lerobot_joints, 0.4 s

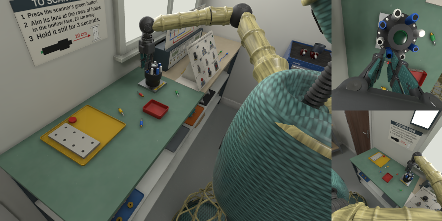R joints 119 55 56 97 105 78 135, 766 -385 165, 0 0 -100, -99 16 0, 15. Torso joints 619. Camera 214 503 743, 30 -69 -66, -87 -48 10
{"j1.pos": 119.0, "j2.pos": 55.1, "j3.pos": 55.5, "j4.pos": 97.3, "j5.pos": 104.8, "j6.pos": 78.5, "j7.pos": 135.0, "grip.pos": 14, "t1.pos": 618.8}

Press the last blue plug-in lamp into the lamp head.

{"j1.pos": 118.9, "j2.pos": 55.0, "j3.pos": 55.5, "j4.pos": 97.3, "j5.pos": 104.9, "j6.pos": 78.4, "j7.pos": 135.1, "grip.pos": 0, "t1.pos": 618.7}
